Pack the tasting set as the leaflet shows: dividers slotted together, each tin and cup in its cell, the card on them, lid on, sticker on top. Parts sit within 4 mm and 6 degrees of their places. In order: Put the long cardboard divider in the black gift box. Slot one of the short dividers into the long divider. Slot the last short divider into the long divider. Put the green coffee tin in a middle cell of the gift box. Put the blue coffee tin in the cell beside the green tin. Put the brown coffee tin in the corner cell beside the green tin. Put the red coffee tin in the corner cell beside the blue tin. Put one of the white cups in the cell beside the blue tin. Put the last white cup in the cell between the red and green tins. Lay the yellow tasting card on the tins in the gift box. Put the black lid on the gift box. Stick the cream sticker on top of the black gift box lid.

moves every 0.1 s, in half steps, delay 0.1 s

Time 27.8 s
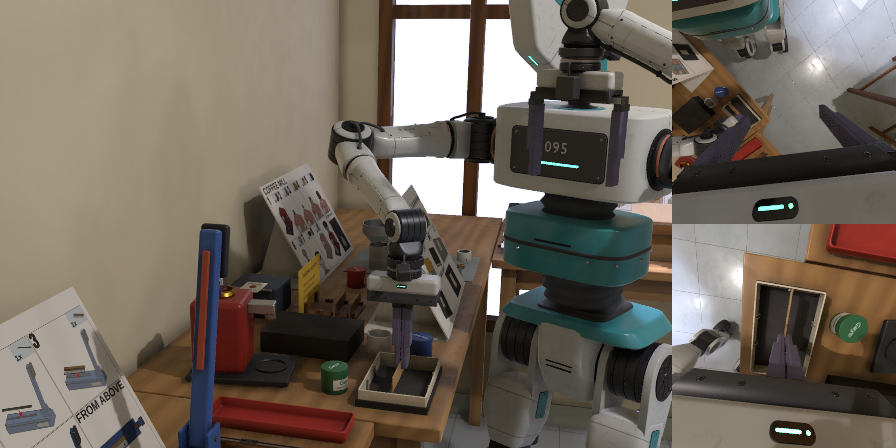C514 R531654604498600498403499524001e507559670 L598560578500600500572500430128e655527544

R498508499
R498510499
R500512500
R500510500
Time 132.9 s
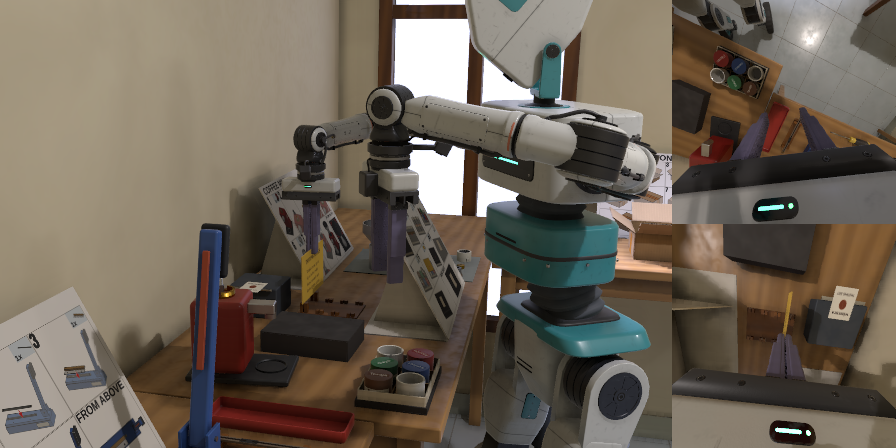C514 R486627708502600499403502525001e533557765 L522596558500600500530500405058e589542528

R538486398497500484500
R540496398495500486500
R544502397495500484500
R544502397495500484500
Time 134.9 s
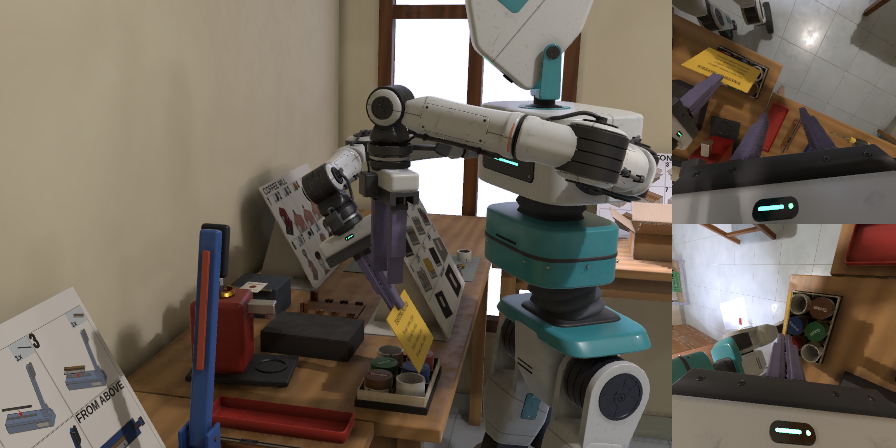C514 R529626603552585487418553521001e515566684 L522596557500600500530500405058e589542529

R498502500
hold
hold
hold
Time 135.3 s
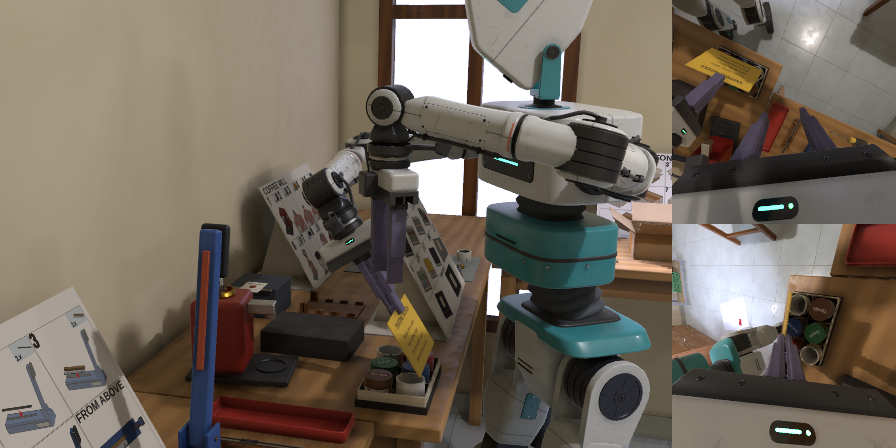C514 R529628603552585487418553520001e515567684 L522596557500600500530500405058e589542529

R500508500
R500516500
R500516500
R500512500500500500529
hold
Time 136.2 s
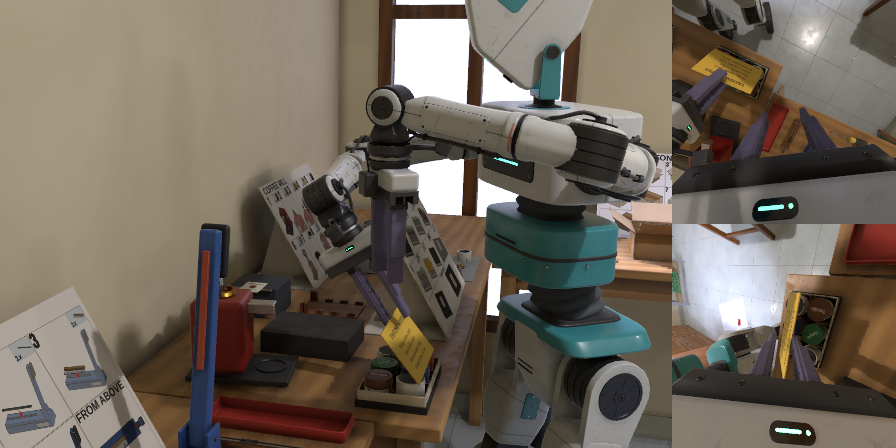C514 R529631603552585487418553520030e516569684 L522596557500600500530500405058e589542529

hold
R498502500
R496506500
R488516503
R480526507
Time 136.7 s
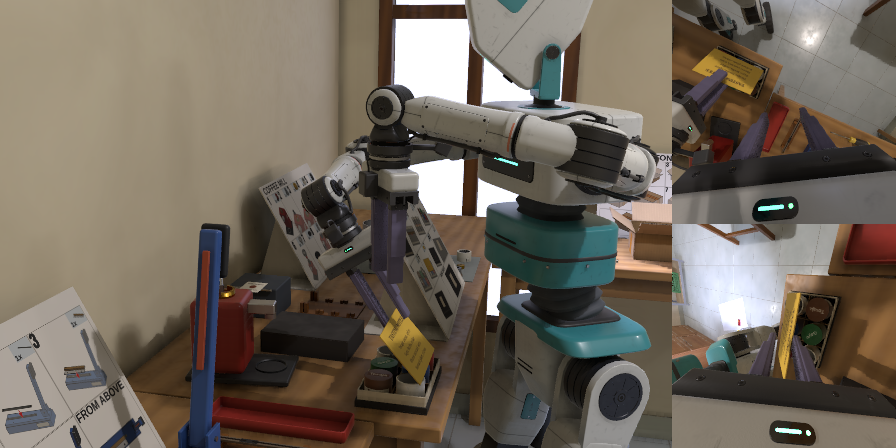C514 R529632603552585487418553520030e516569684 L522596557500600500530500405058e589542529

R476532507
R476534507
R480536505
R482536505
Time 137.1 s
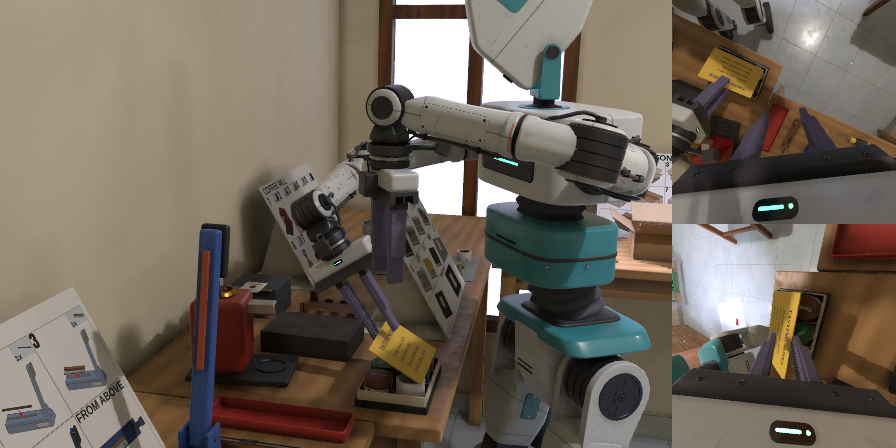C514 R524639605552584487418554520030e517572683 L522596557500600500530500405058e589542529

R486536503
R490534503
R492532502
R494530502
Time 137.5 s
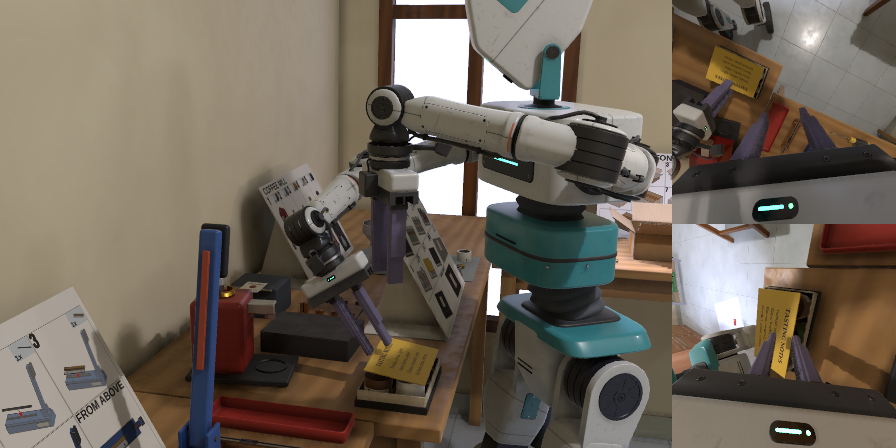C514 R521647606552584487418554520030e518576681 L522596557500600500530500405058e589542529

R496524500
R498520498
R498516498
R500518500
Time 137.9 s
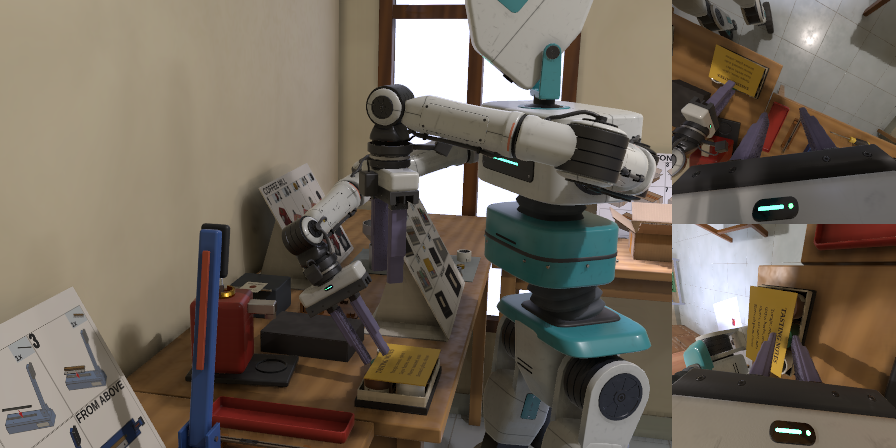C514 R520651606552584487418554520029e520578679 L522596558500600500530500405058e589542529

R498516500
R492502500500500500500
R490498503
R490498503
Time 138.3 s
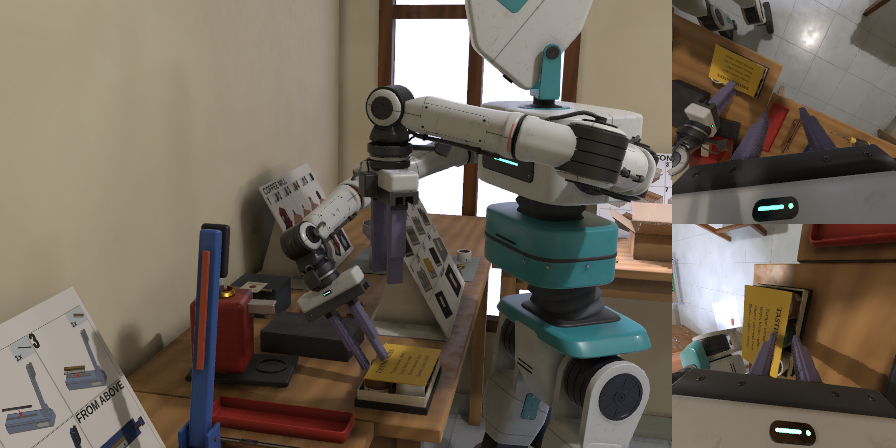C514 R519653606552585487418553520030e521579678 L522596557500600500530500405058e589542529

hold
hold
hold
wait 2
R502482500500500502540
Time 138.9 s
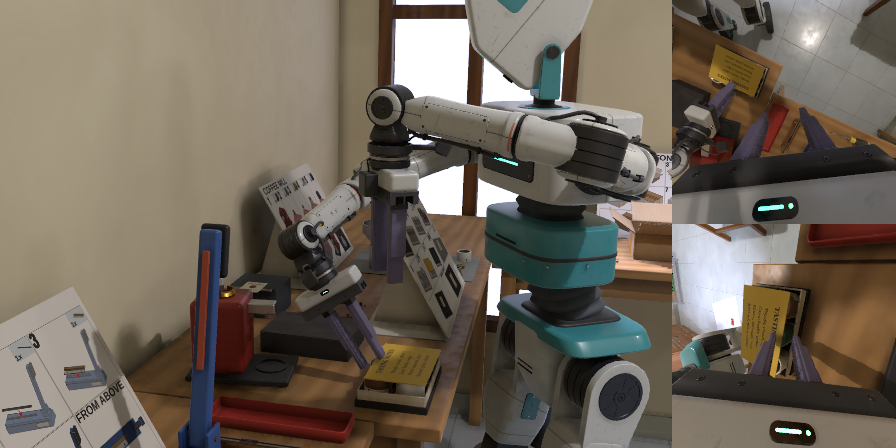C514 R518653606552585487418553520030e521579677 L522596557500600500530500405058e589542529

R506466500502500504540
R516474501505500516540
R530490506508500530540
R541496510510500539540e480450529
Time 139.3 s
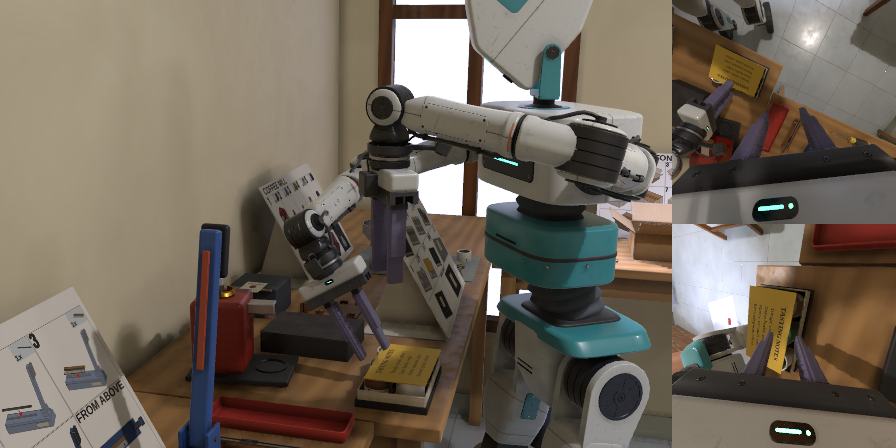C514 R520648606547588488415548521051e518575681 L522596557500600500530500405058e589542529

R545498511511500543540e487440513
R545500511511500543540
R541500512512500539540
R531498508510500529537
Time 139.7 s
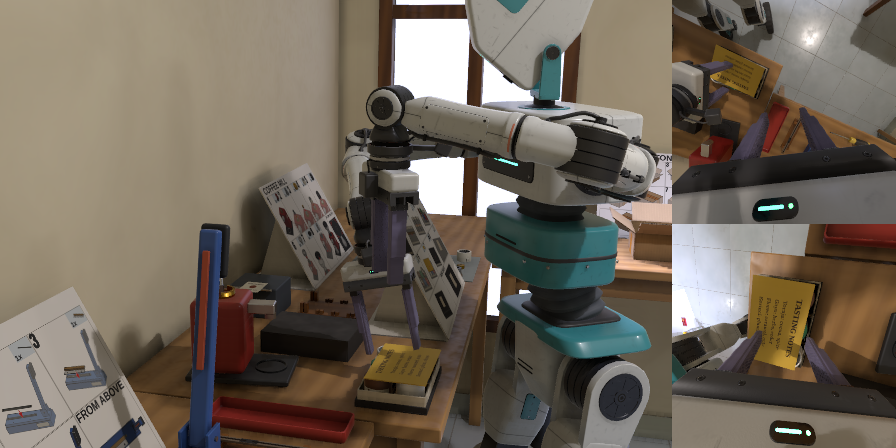C514 R529648609516599496404516524091e515564684 L522596557500600500530500405058e589542529

R520498505505500520500
R510498501503500510500
R502502500
R500512500
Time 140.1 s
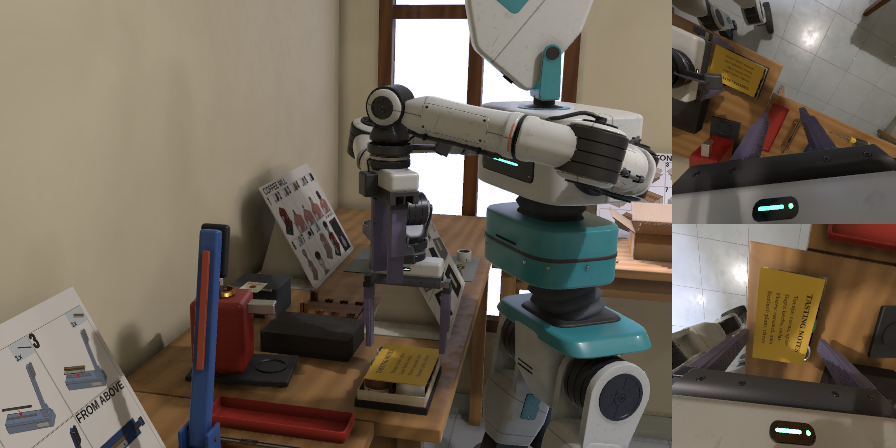C514 R534647610498600500403498524128e517558679 L522596557500600500530500405058e589542529

R500522502
R500526502
R500524502
R496516500
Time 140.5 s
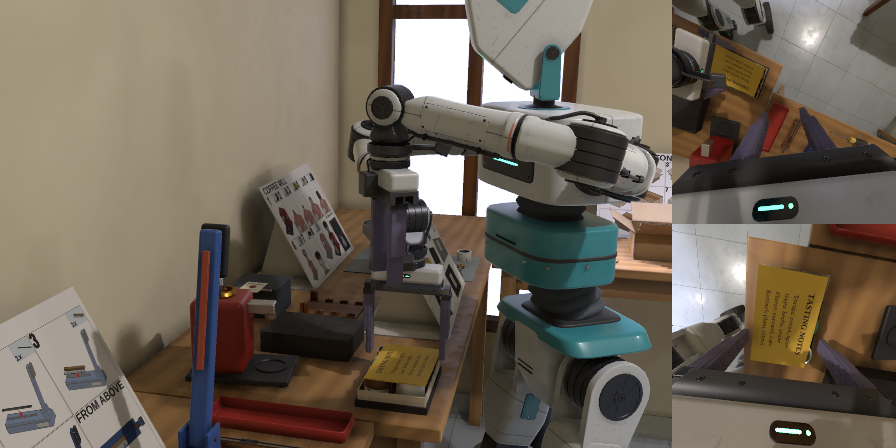C514 R534651610499600500403499524128e517560679 L522596557500600500530500405058e589542529

R494506500500500500482
hold
R498500500
hold
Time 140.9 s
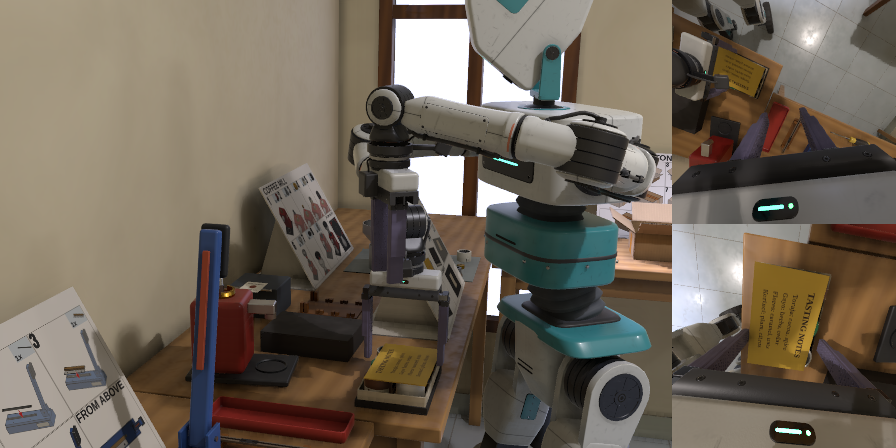C514 R533653610499600501403499524120e517561679 L522596557500600500530500405058e589542529

hold
R500500498
R500500496
hold
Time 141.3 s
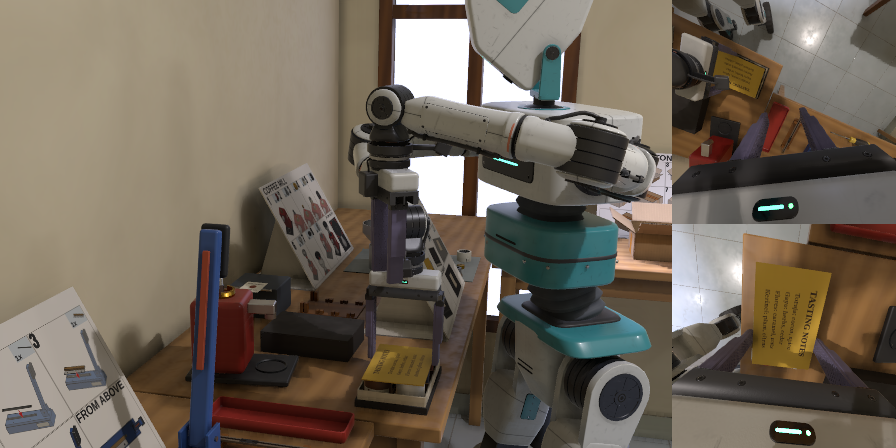C514 R533653610499600500403499524112e517561679 L522596557500600500530500405058e589542529

R500498500500500500514
hold
hold
hold
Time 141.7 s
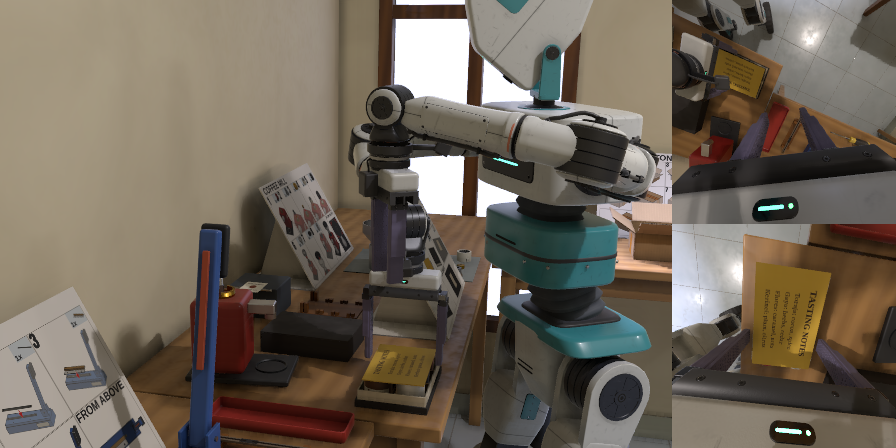C514 R533653610499600501403499524126e517561679 L522596557500600500530500405058e589542529

R500498500
R500482500
R500466500
R500462500
R500466500
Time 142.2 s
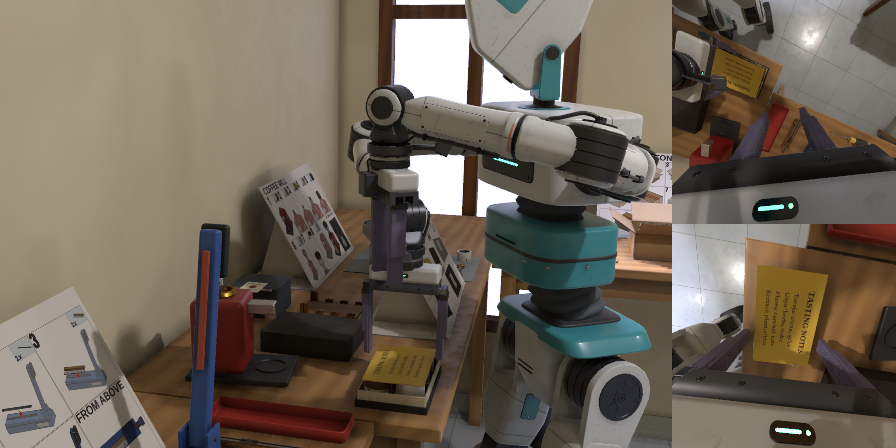C514 R533649610499600500403499524126e517559679 L522596557500600500530500405058e589542529

R502480498
hold
R500500500
hold
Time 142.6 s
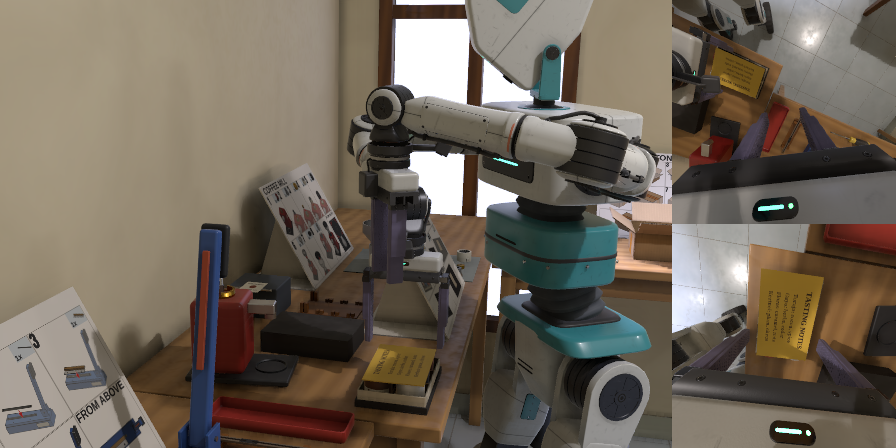C514 R533645610499600500403499524126e517557680 L522596557500600500530500405058e589542529

hold
R500514500
R500528500
R500532500
R500528498
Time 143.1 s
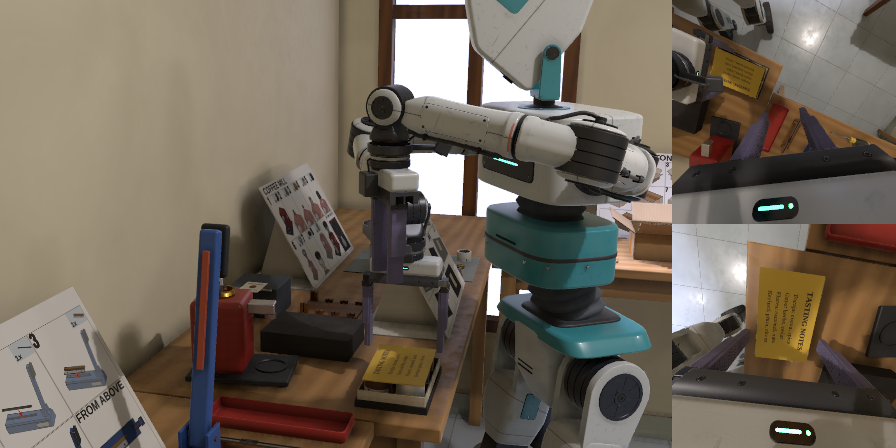C514 R533648610499600501403499524126e517558679 L522596557500600500530500405058e589542529

R500524498
R500520500
R500512500
hold
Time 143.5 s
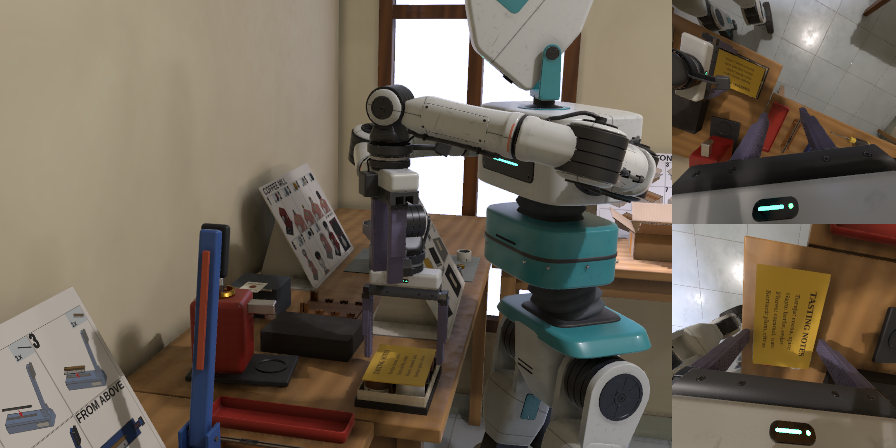C514 R533653609499600501403499524126e517561678 L522596557500600500530500405058e589542529

hold
R500498500500500500484
hold
hold
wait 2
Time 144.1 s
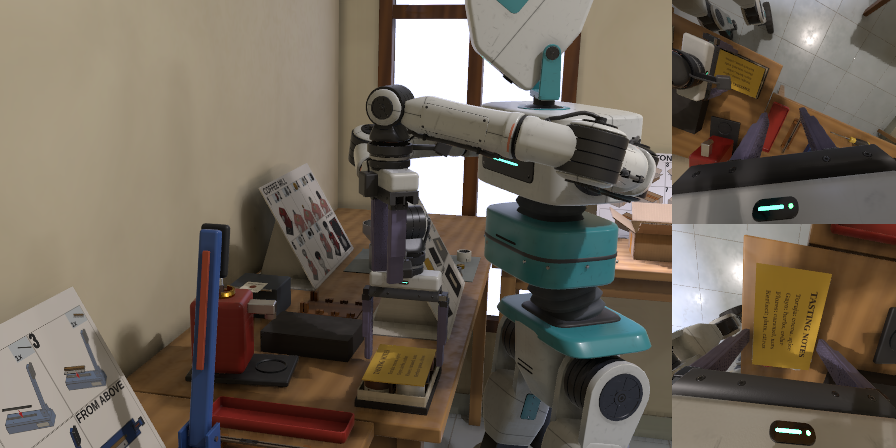C514 R533653609499600501403499524126e517562678 L522596557500600500530500405058e589542529

hold
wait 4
R500500504500502500500
R500500508
hold
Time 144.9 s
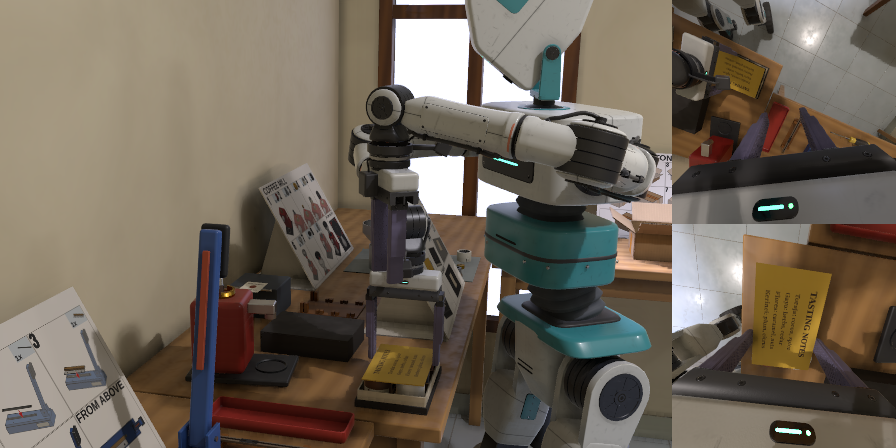C514 R533653610499600501403499525112e517562679 L522596557500600500530500405058e589542529

R500500502500500500514
hold
hold
hold
hold
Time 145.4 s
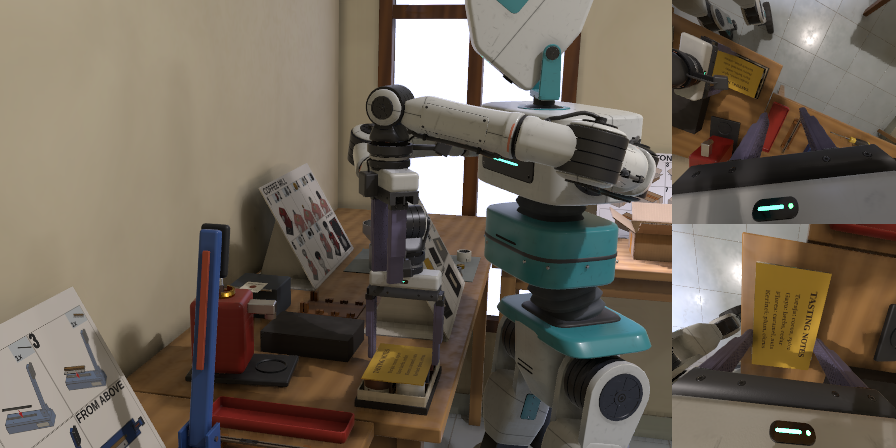C514 R533653611499600501403499525118e517561679 L522596557500600500530500405058e589542529

hold
R500496500
R500482500
R500466500
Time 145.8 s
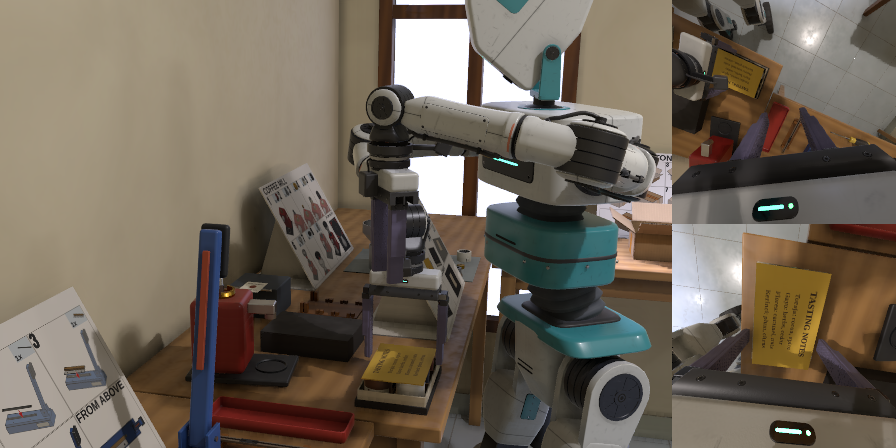C514 R533653611499600501403499525126e517561679 L522596557500600500530500405058e589542529

R500462500
R500466498
R502480498
hold
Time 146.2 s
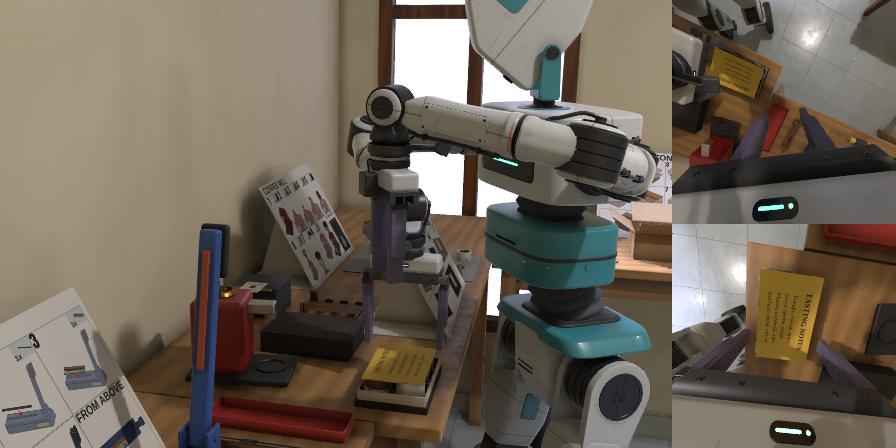C514 R533645610499600500403499525126e517557680 L522596557500600500530500405058e589542529

hold
hold
R500500500
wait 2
R487490511498500498500 L495510524502492500537
R469482524496500496500 L489524553504484500500
R446486541496500492500 L484536577506478500500
